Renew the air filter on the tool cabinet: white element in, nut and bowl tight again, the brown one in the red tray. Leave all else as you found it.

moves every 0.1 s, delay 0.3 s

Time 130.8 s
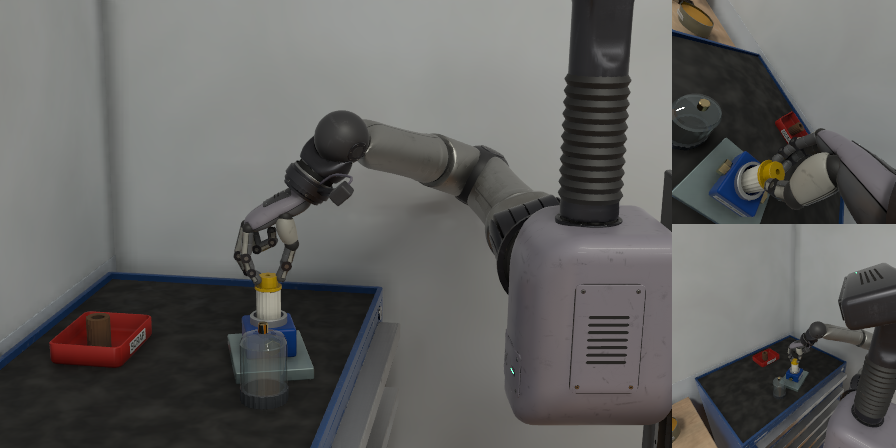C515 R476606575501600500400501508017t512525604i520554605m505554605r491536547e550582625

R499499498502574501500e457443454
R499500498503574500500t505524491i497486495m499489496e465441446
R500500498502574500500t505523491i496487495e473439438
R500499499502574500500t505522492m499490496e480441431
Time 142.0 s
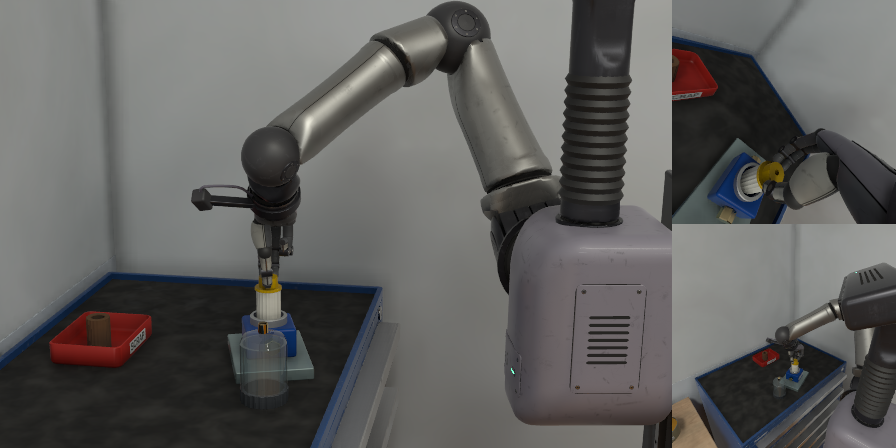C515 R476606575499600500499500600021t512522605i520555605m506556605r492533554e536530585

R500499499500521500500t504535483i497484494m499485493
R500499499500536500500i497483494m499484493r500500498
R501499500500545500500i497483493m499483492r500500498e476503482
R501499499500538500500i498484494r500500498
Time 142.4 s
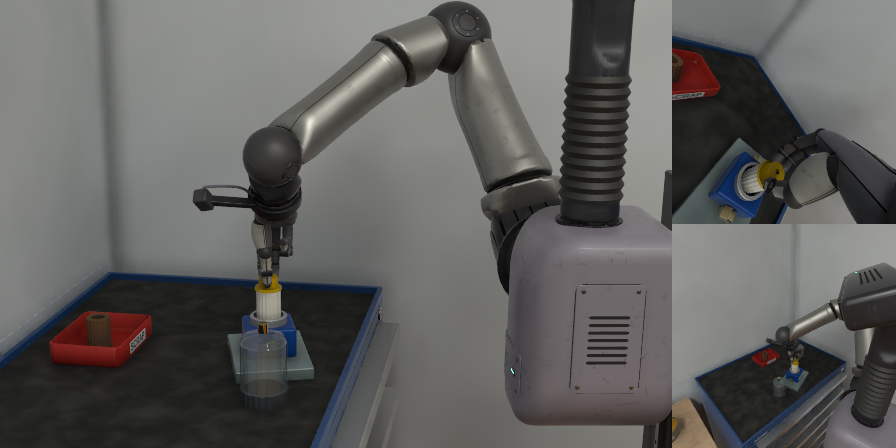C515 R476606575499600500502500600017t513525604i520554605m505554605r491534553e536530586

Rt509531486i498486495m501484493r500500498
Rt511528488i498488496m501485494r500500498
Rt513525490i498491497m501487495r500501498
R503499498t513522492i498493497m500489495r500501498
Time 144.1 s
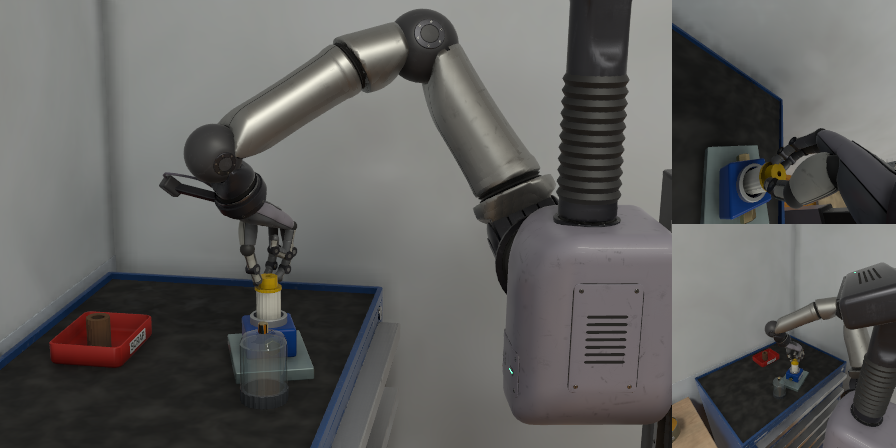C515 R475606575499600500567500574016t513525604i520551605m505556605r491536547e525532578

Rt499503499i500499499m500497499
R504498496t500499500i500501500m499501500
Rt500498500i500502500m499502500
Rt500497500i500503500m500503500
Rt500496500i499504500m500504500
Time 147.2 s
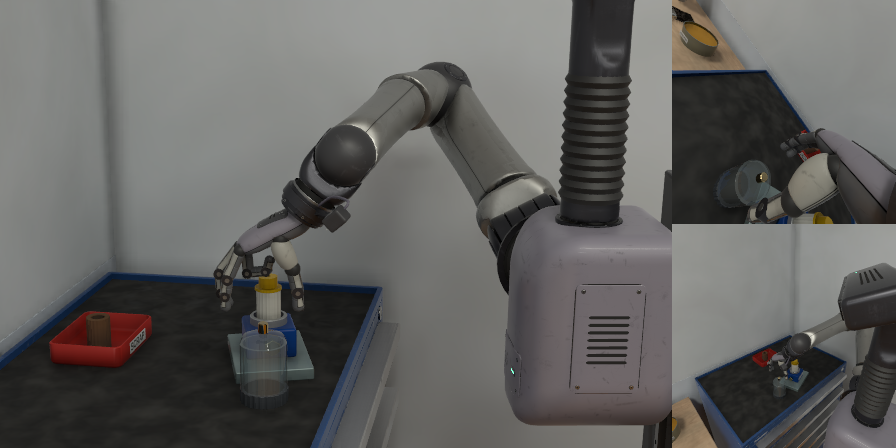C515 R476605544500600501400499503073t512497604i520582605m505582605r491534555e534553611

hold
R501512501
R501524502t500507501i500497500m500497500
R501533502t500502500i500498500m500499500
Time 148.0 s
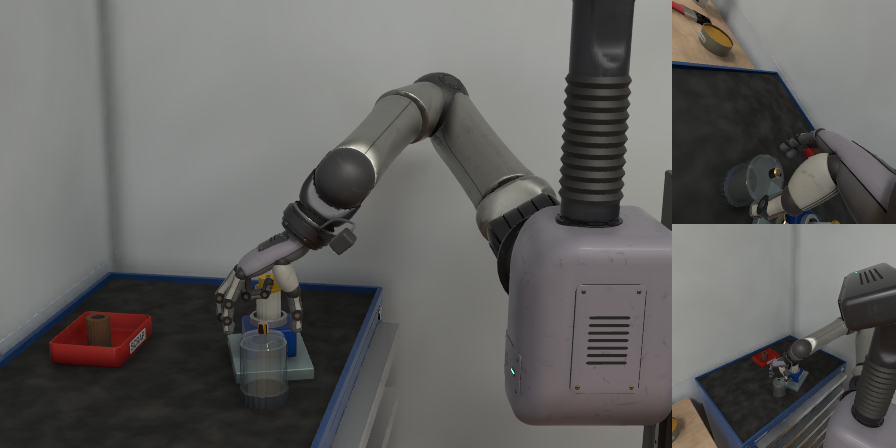C515 R477613545500600501400500500067t512500605i520580606m505580605r491534555e533556612

Rt500504500i500492500m500495500
Ri500501500
Rt501516499i500494500m500492499r500500499
Rt502531495i499487499m500485497r500500497
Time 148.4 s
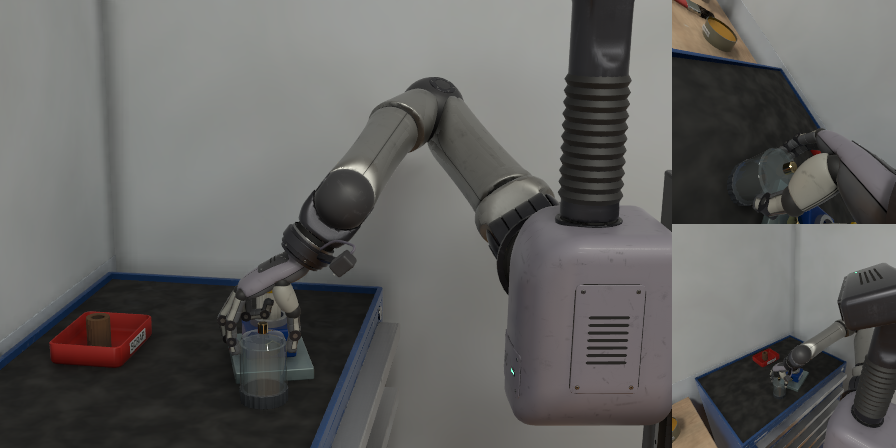C515 R476618545500600500400500499053t512506605i520571606m505571605r491534555e532557612

Rt503538490i499482497m500481495
Ri498482497
Rt503538489i498480496m500479494r500500498
R500497499500498500500t502533492i498483498m500482496r500500498
R501483499500487500500t502527495i498486499m500484497r500500498
R501466499500474500500t502524496i498488499m500486497r500500498
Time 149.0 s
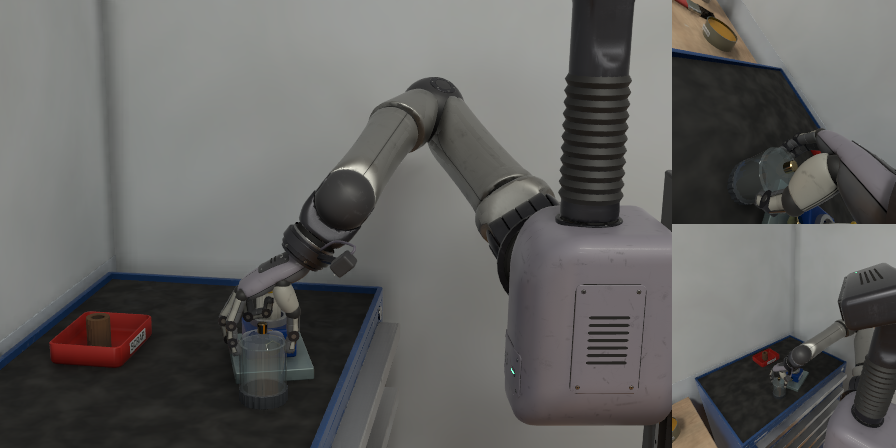C515 R476618545500600500400500499049t513509605i520571605m505571605r492534552e532557612

R501447499500459500500t501521497i498489499m500488498r500501498e524519519
R501434500500448500500t501519497r500501498e519520517
R500429505500439500500t501518497i499490499m500489498e508521512
R500431513500434500500t501517498i499491499m501490498r500501499
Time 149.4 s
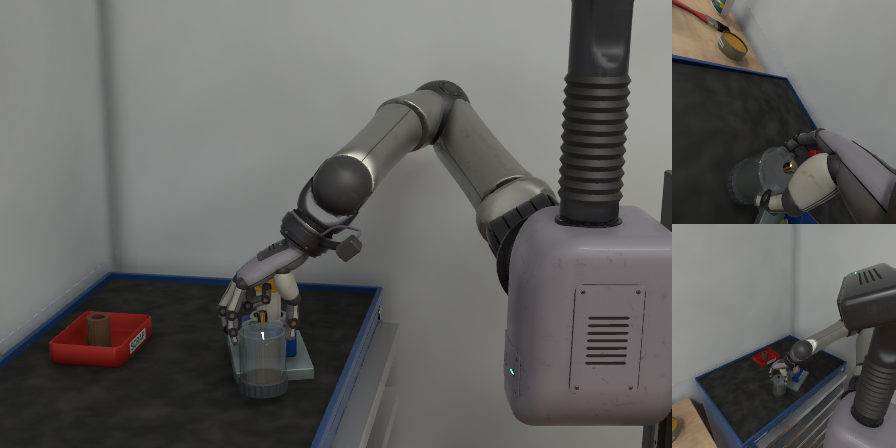C515 R477612545500600501401500483050t513508605i520571605m505570605r492534550e535559614

R500442529499430500500r500501499
R500455545498428500500t500517498i499492499m501491498
R500471559498429500500i499493500r500501499
R500484567498432500500
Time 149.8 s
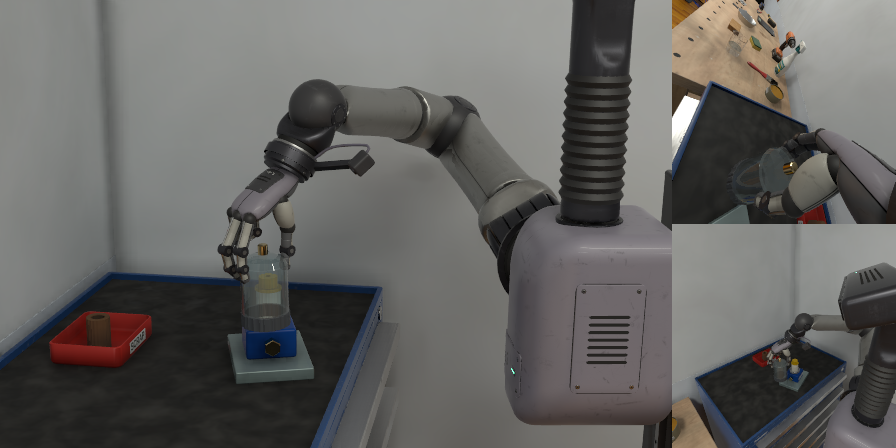C515 R477590549501600502437502422051t513507605i520570605m505570605r491535548e538565619

R500499560499436500500t501516499
R500510546499441500500
R501513528500456499500
hold
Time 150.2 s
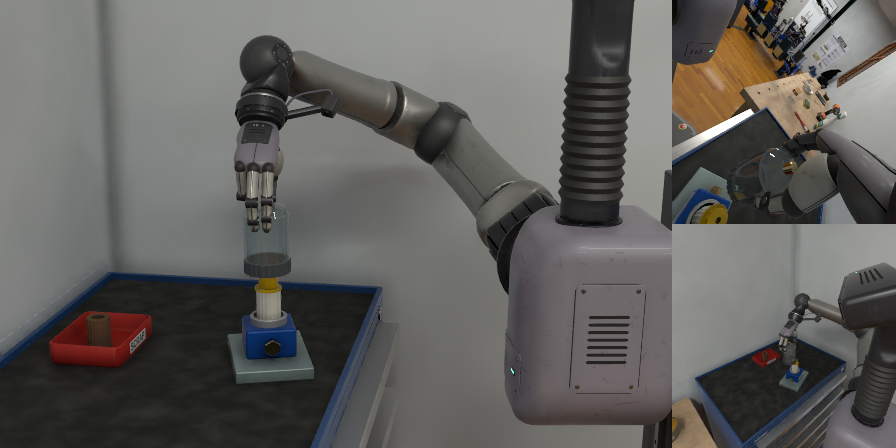C515 R476583568499600501506501400051t513507604i520571605m505570605r491536547e534567618

hold
R501501501
hold
hold
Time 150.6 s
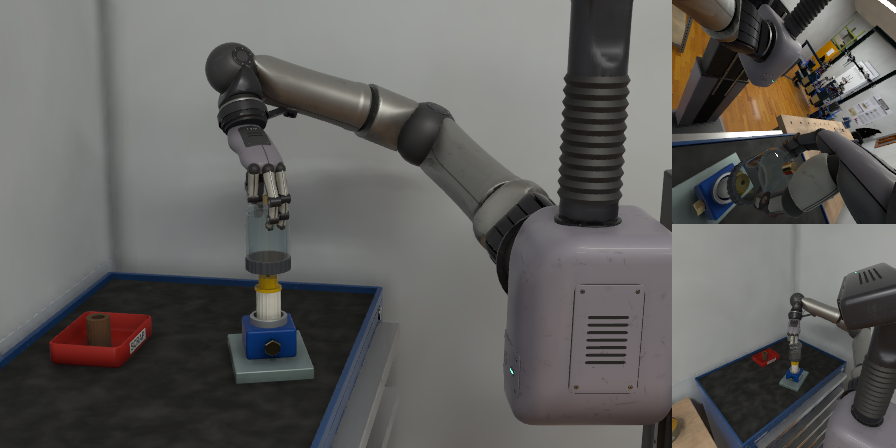C515 R476586575499600500542500409051t513507605i520570605m505570605r491536547e530566616

R500508499501489500500
R500517499500479500500
R500526498500469500500
R500530498500465500500
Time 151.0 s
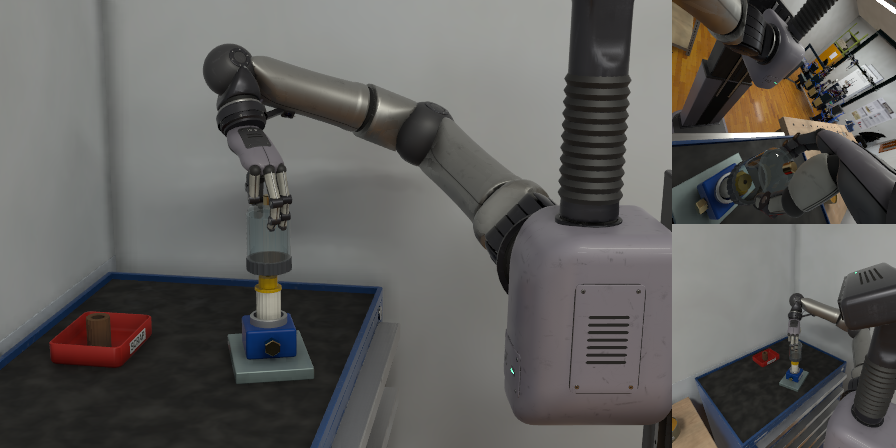C515 R476586575500600500543500410051t513507605i520570605m505570605r491536547e530566615

R500530498500464500500
R500527499500467500500
R501521499500477499500
R501515499501487500500e494499496
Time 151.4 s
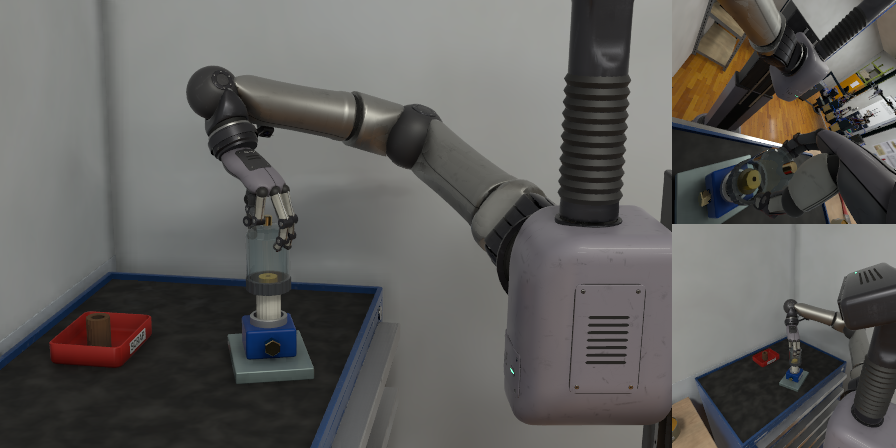C515 R476594575499600500569501428051t513507605i520570605m505570605r491536547e526567614

R501511499e499498499
R501508499
R501505499
R500503499500500500500
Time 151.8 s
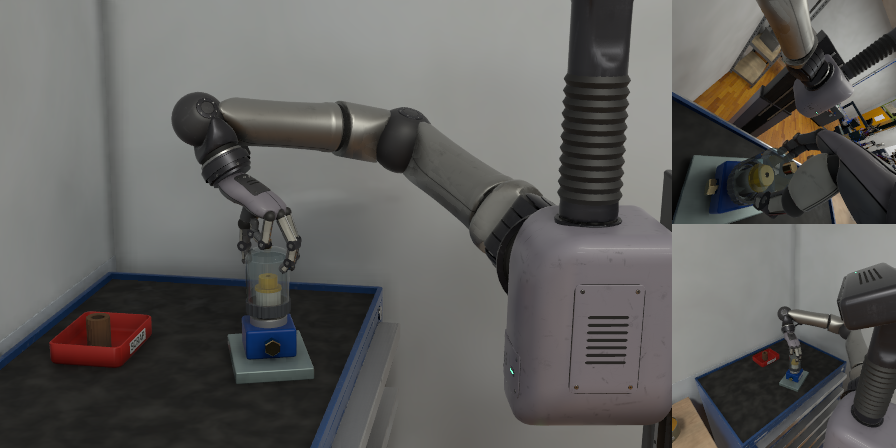C515 R476601575500600500585500447051t513507605i520570605m505570605r491536547e522568612

hold
hold
hold
R500501500500523500500
R500501500500545500500
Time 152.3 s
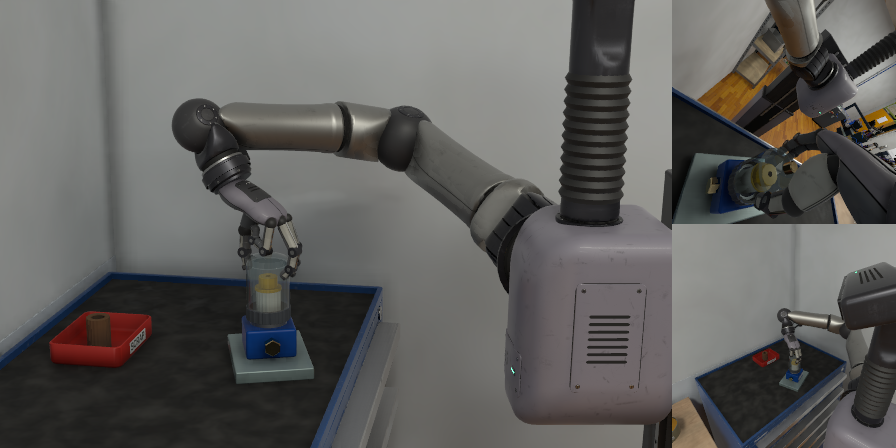C515 R476603575500600500585500448051t512507605i520571606m505570605r491536547e522567611

R500501500500564501500
R501501500500571500500
R500501500499574500500
R500501500499575500500
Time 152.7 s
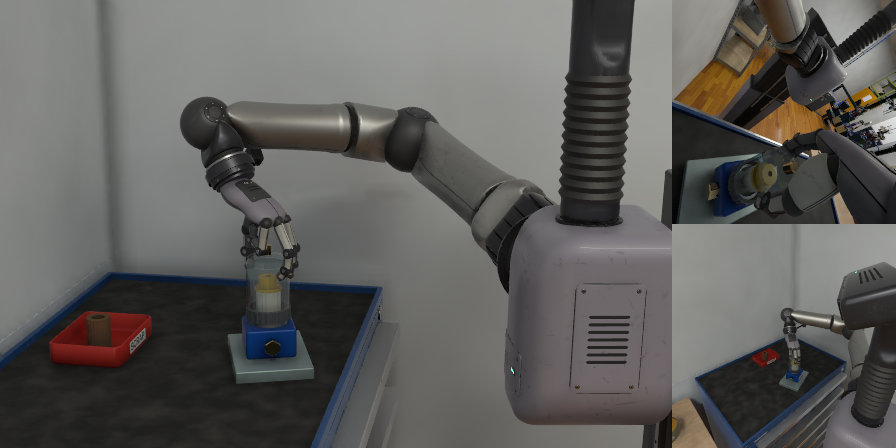C515 R476603575499600501562501422051t512508605i520571606m505570605r491536547e528569616

R500501500499576500500t504515499
R500501500499576501500
R500501499498576501500
R501501499498576502500
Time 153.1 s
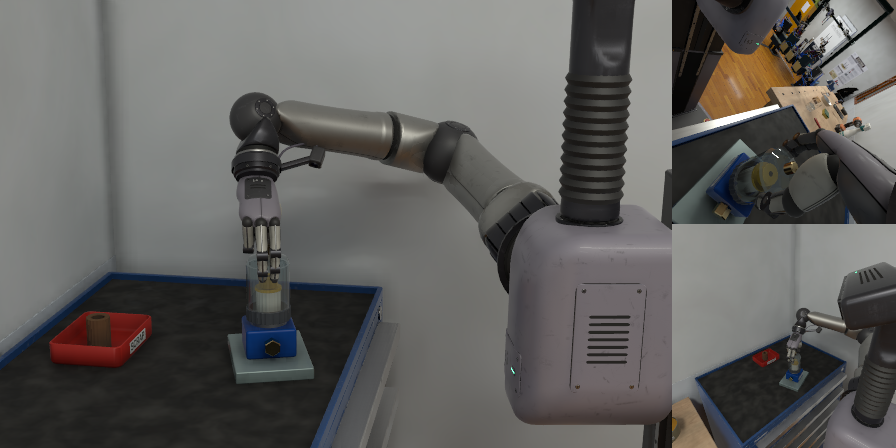C515 R476603575500600502498502400051t511508605i520571605m505571605r491536547e539574622

R501501499498575502500
R501501499499575502500
R500500499499576502500
R500500498499576502500
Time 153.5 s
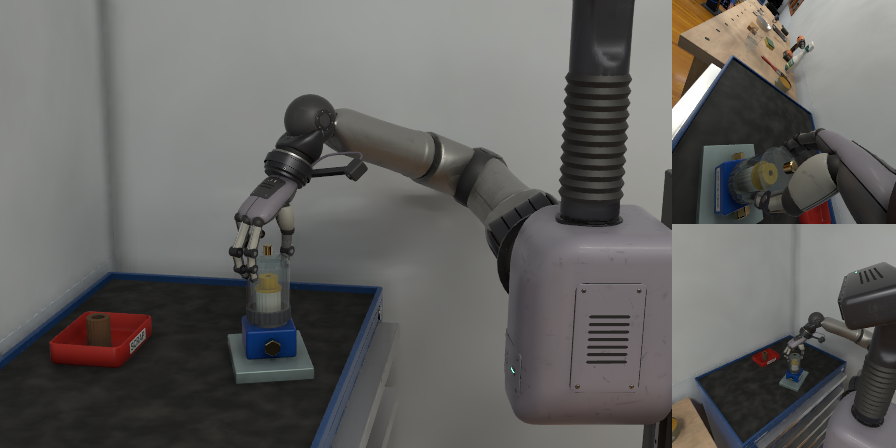C515 R476603575501600502426501433051t513508605i520571605m505571605r491536547e551585626

R500500498499576502500e470461490
R500500499500576502500
R500500498500576502500
R500500498501575502500e456441467
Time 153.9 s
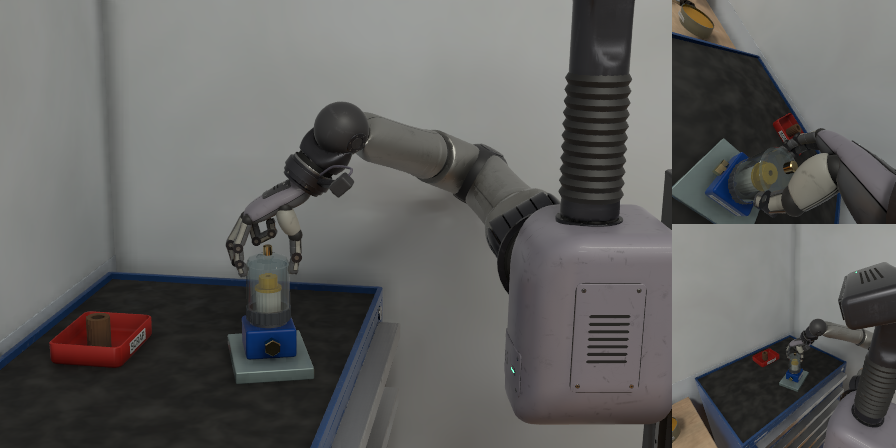C515 R476603575501600500400501507051t513508605i520571605m505571605r491536547e550583626

R499501498501575501500e461434457
R499500499502575501500e469428447
R500500499502576501500e477428438
R500500500502577501500e483434431
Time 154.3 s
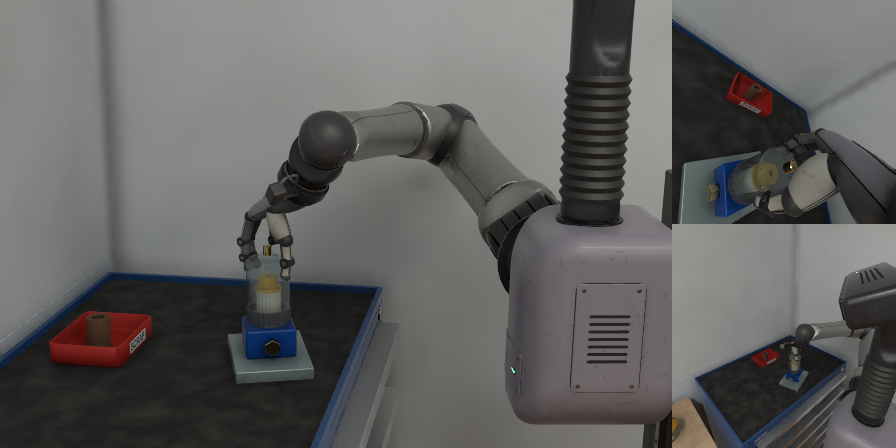C515 R476603575501600499436501577051t513508605i520571605m505571605r491536547e538568620

R500500500501577501500e486443427
R500499500501573501500e487455429
R499499500501554502500
R499499500501532502500e494485468
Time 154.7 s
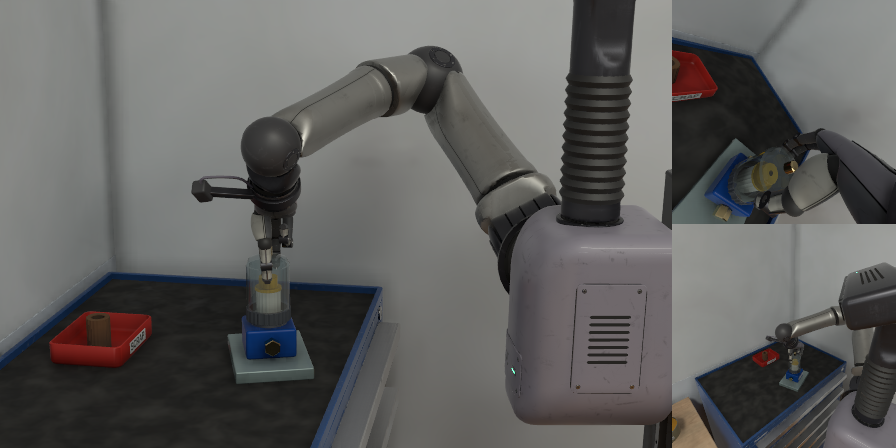C515 R477603575501600500511500599051t513508605i520571605m505570605r491536547e530546602

hold
hold
hold
hold
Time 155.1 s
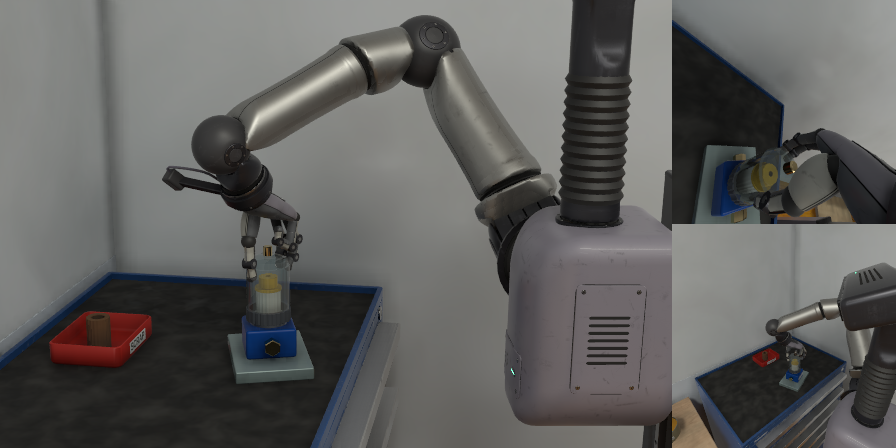C515 R476603575500600500561500579051t513507605i520571606m505570605r491536547e526535585

Rt502512499i499495499m500494499
R499500500500497500500t501504500i500498500m500498500e502496494
R499500500500487500500t500499500i500501500m500501500e507492492
R499500499500474500500t500498500i500502500m500502500
R500500499501457500500t500497500i500503500m500503500e520495512
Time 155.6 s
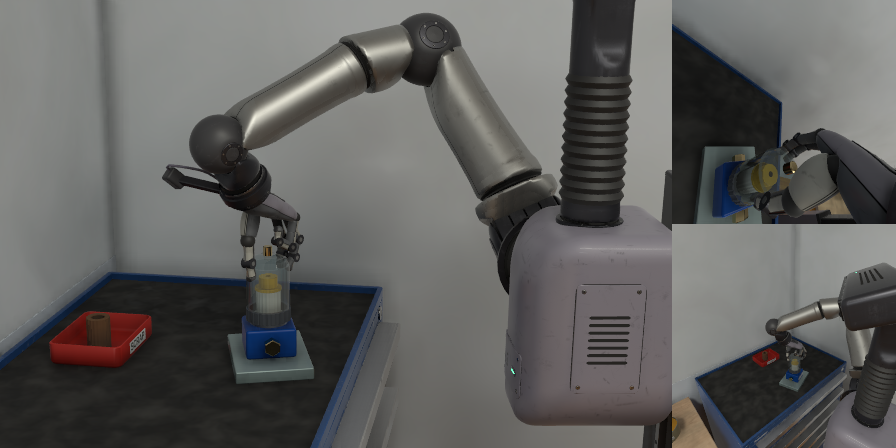C515 R476603575500600500563500578051t512507605i520571605m505570605r491536547e526534583

R500499499501442500500t500496500i500505500m500504500e527500526
R501499499500432500500t500495500i500505500m500506500r500499504e532511545
R501499498500427500500t500497500i500504500e531531566
R501499498500426500500r500499504e526557581
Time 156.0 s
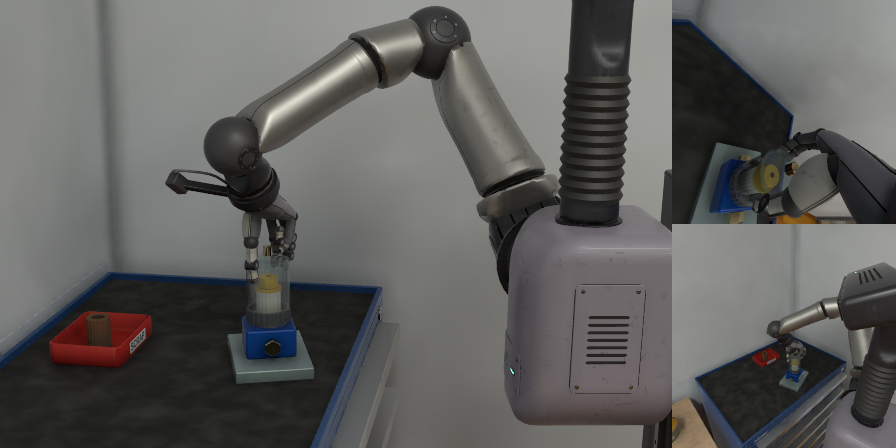C515 R476603575500600500537500593057t512504605i520573605m505573605r491536547e529532582

R500499497501426500500r500499504e522582586
R499499498501426501500r500499504e521600578
R499499499501427502500r500499504e523608563
R500498500500427502500e526603545
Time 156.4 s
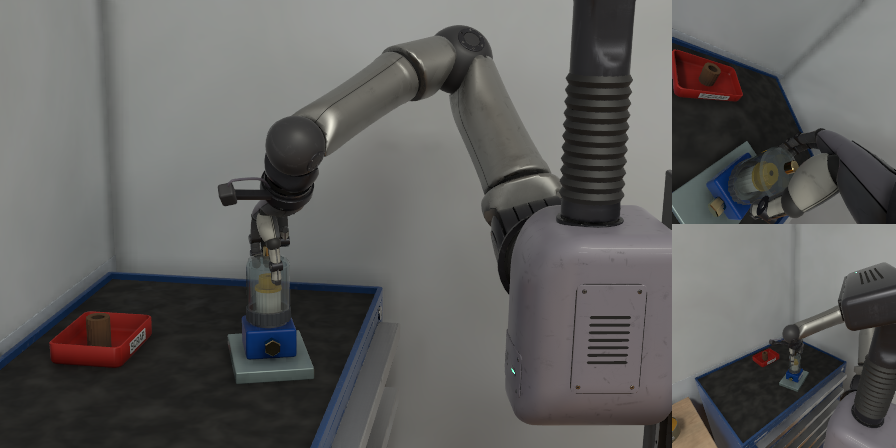C515 R476603575501600499461501592065t512500605i520578605m505578605r491535551e539539600

R501498502500427501500
R501499503501427501500
R501499503501426501500
R500499501500426501500
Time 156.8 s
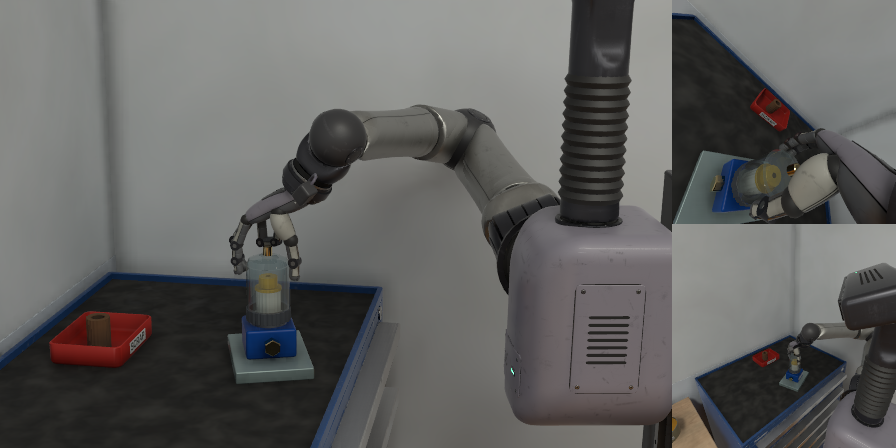C515 R476603574501600499406501535065t512500605i520578605m505578605r492534555e545570622

R499499500500425501500
R499499499499425502500
R499499499499425502500
R499498499499426501500
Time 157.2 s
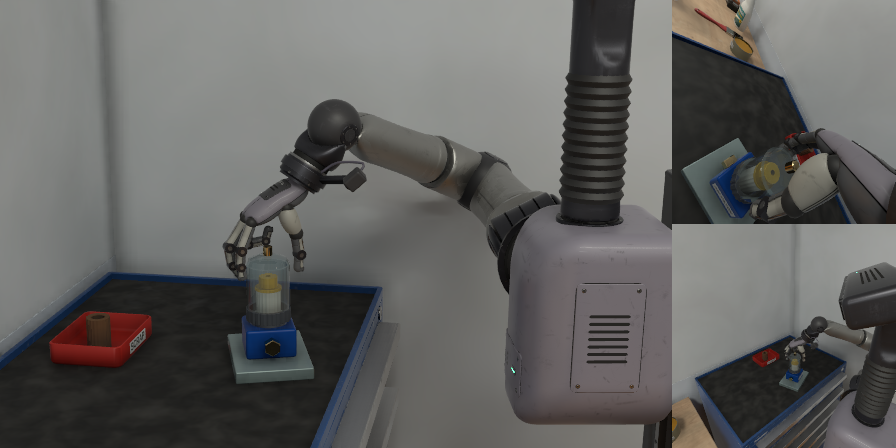C515 R477603575502600501409502458065t512500605i520578605m505578605r492534555e552586626

R499498499499425501500
R499498498499425500500
R499498498498425500500
R499498497499425500500
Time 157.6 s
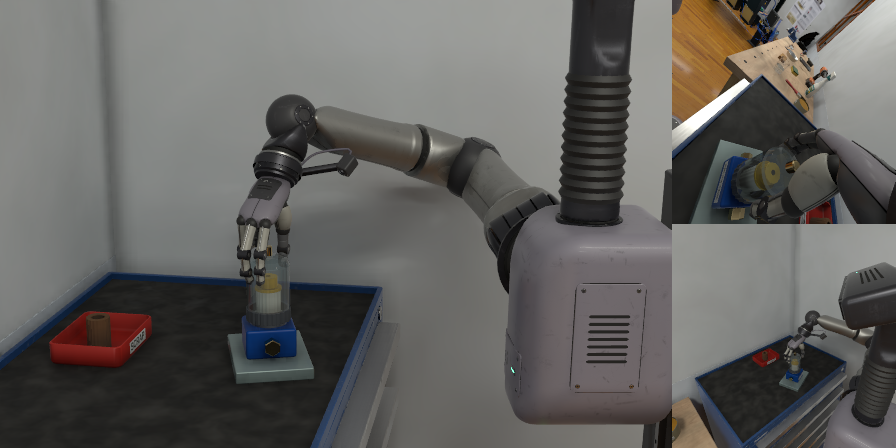C515 R477603576501600502468502405065t512500605i520578605m505578605r492534555e548581625

R499498497499427500500t500503500i500498500m500497500
R500498497499438500500t501509500i499496500m500495500r500500499
R500499498499452499500t500502500i500497500m500497500r500499500
R501499499499471499500t500504500i500495500m500495500r500500501
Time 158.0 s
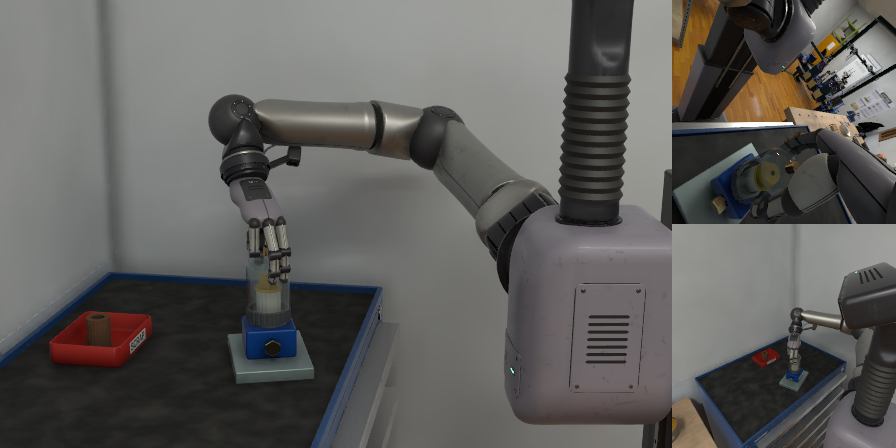C515 R476603576499600501555501416065t512501605i520578605m505578605r492534555e530566616

Rt500503500i500495500m500495500r500500501
Rm500495500
R501500499501501500500t500499500i500501500m500501500e500505502
R500500499501513500500t500513499i500494500m500494499r500500498e506506506
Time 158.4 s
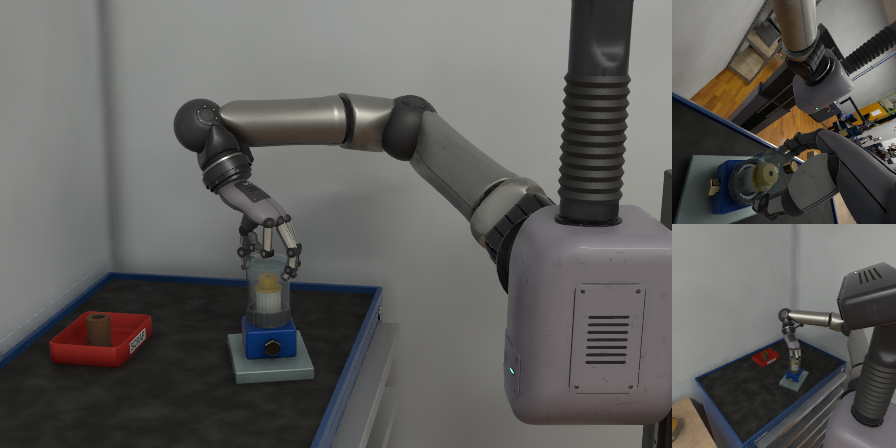C515 R476603575500600500583500444055t513505605i520573605m505573605r492534556e524563611

R500500499500527501500t502528495i499486499m500487497
R500499499500546501500t503539490i498480497m500481495r500500497
R501499499500561501500t503536490
R501499499500570500500t503536489i498479496m500479495r500500498
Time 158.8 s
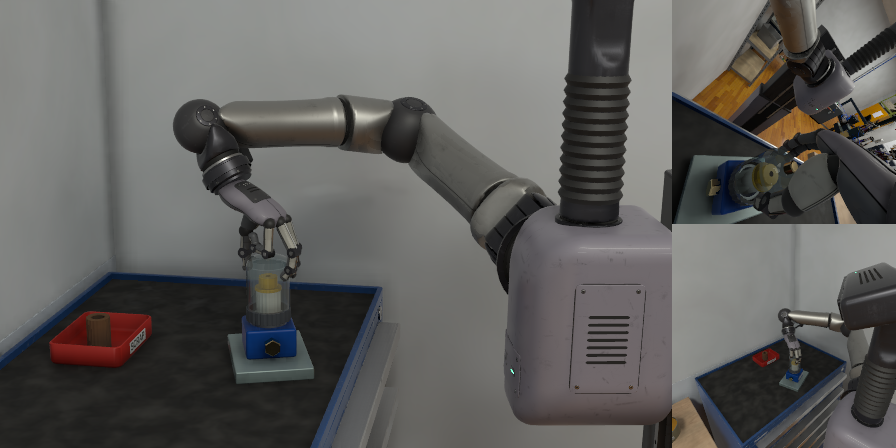C515 R476603575500600500581500441052t512508605i520572605m505572605r492534555e523564611

R501499499499575500500t503532492i498481497m500481496r500500498
R500500499499576500500t503526495i499485499m500485498r500500498
R500500499499577501500t502519497i499489499m500488499r500500498
R500500498499577501500t502514498i499491499m500491499r500500498
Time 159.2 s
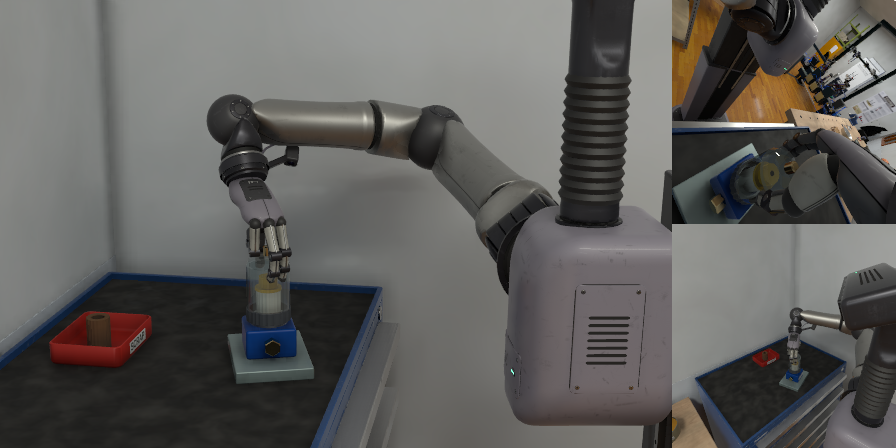C515 R476603575500600502530502405049t512510604i520571605m505571605r492534552e533568618

R500500498499577502500t502510499i499493499m500492499r500500498
R499500499499577502500t502507500i499494500m500493500r500501498
R499499499499578502500t502509499i499493500m500492499
R500499499500578502500t502515499i499491500m500490499r500501499
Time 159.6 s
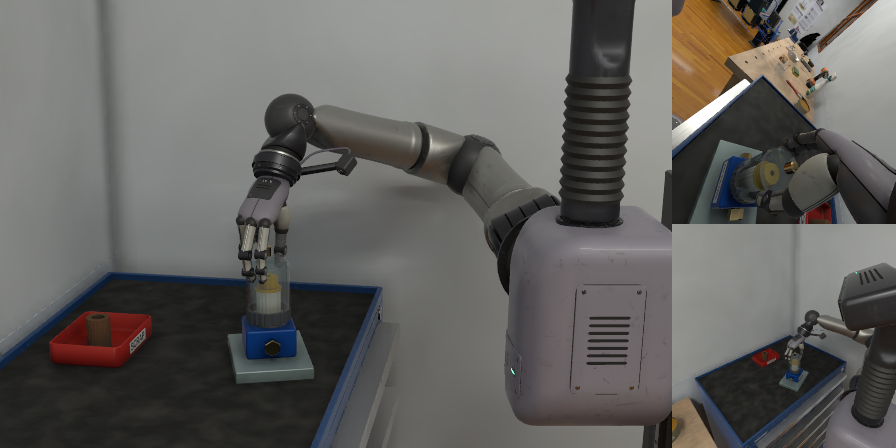C515 R476603575501600502450502413050t512509604i521571605m505572605r492534550e548580625

R500499499500578502500t502524496i498487499m499487498r500501499e487475496
R500499499500578502500t503532493i498483498m499483496
R500499499501578502500t503531493r500501499
R500499499501578502500t502529494m500484497
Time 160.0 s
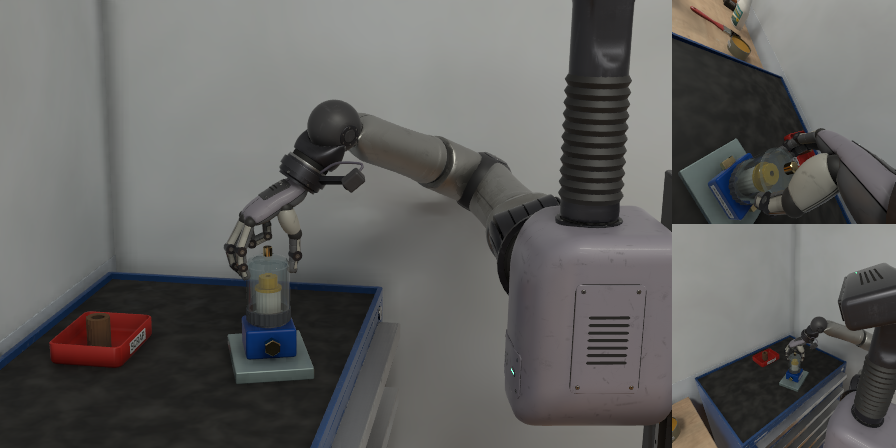C515 R476603575501600500402501479051t513508604i521571605m505571605r492535548e552586626

R500499500501578502500t502527495i498485498m500485497
R500499500501578501500t501523496i499487499m500487498e457438458
R500499499501577501500t501519497i499490499m500490498e462440451
R500499499502577501500t500516498i499491499m500491499e469439443
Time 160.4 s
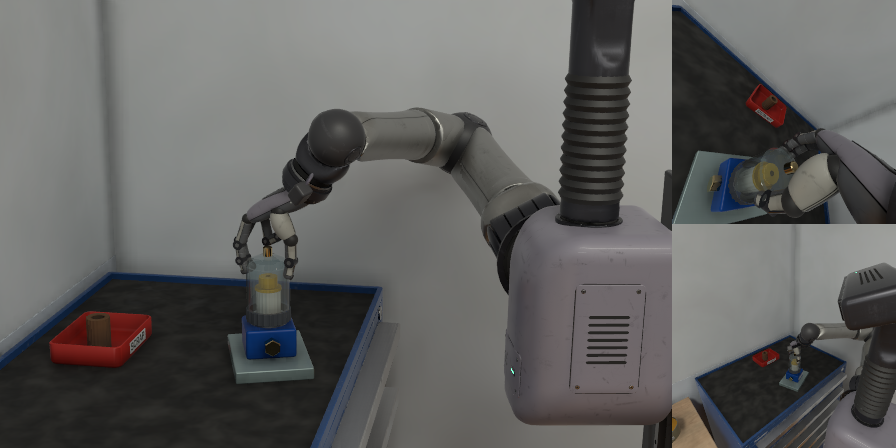C515 R476603575501600499419501559050t513509605i520570605m505571605r491536547e544571622

R500499499502577501500t500514499i499493500m500493499e477440436
R501499500502578501500t500513499e482445430
R501499500502575501500t501514499e487455431
R500498499501555502500t501521497i499490499m500490498
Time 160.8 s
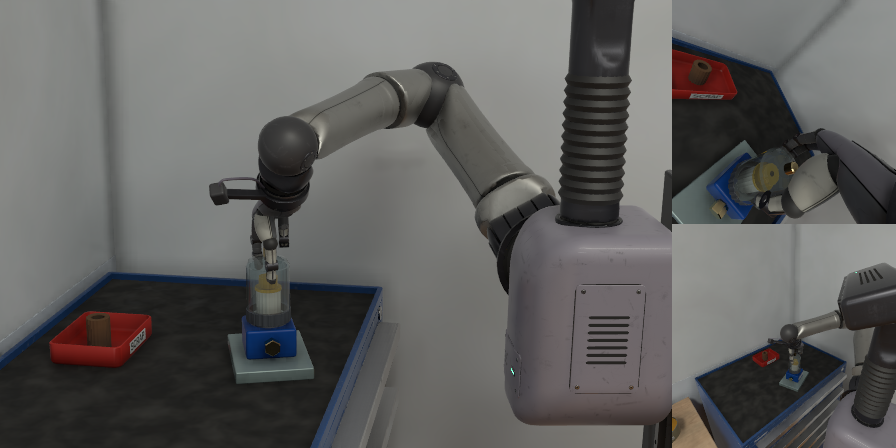C515 R476603575501600499489501599050t513508604i520570605m505571605r491536547e531552608

R500498499501532502500t502529494i498486498m500486497
Rt502531494i498485498m500485497
Rt503529494i498486498
Rt503527495i499487498m500487497
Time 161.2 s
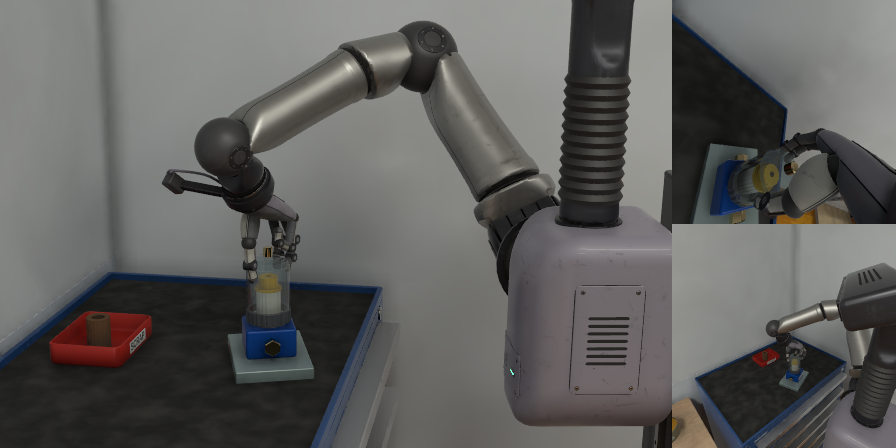C515 R476603575500600500558500581050t512508604i520570605m505570605r491536547e526537588

Rt503524497i499489499m500488498
Rt503520497i499491499m500490498
Rt503517499i499492500m500492499
Rt502514499i499494500m500493499
R501498499t502513499
Rt502518498i499492499m500491498
Rt503525496i499488499m500488498
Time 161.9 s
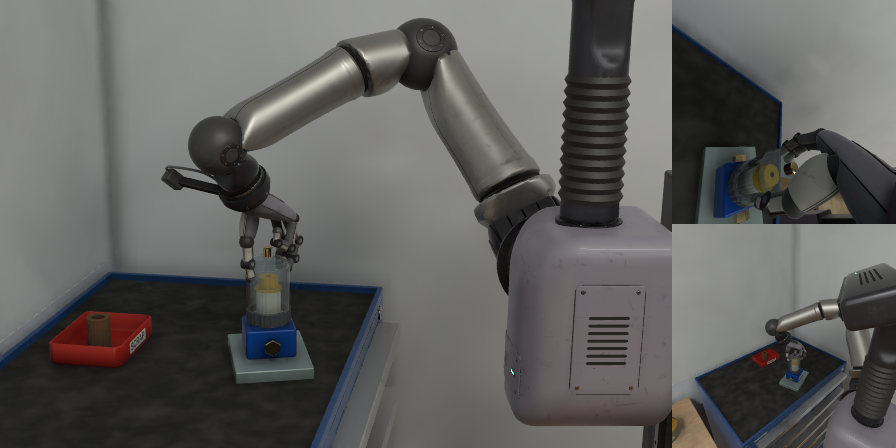C515 R476603575500600500563500577051t512507605i520570606m505571605r492536547e526535585

Rt503532494i498485498m500485497
hold
Rt503531494
Rt503528494i499486498m500486497
Rt501515499i499493500m500493499e501496496
R501498499500499500500t499500500i500500501m500499500
R501498499500492500500t500499500i500502500m500501500e506491490
R501499499500481500500t500498500i500503500m500503500
R501499499500465500500t500497500i500504500m500504500
R501499499500449500500t499494500i500507500m500507500r500499502e523498520
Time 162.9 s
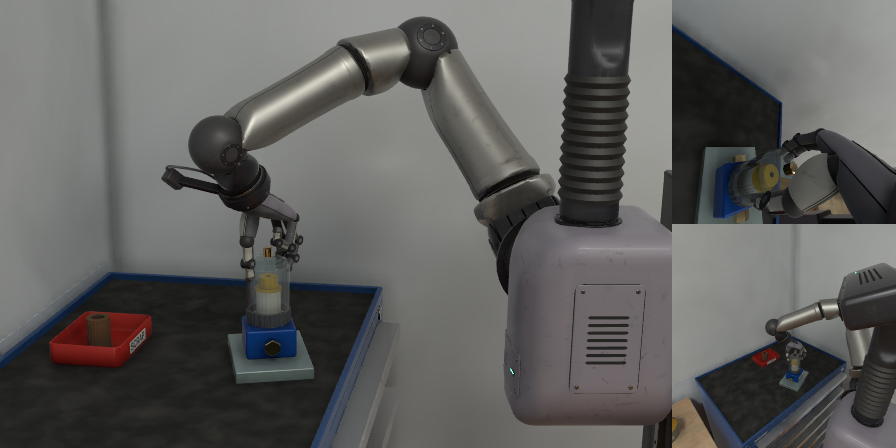C515 R476603575500600500563500577051t512507605i520570606m505571605r491536547e526535585

R501499499500437500500t500494500m500505500r500499504e530505534
R501500499500430499500t500497500r500499504e530522555
R500500498501427500500r500499505e527546573
R500500497501426500500t500501500r500499504e523572583
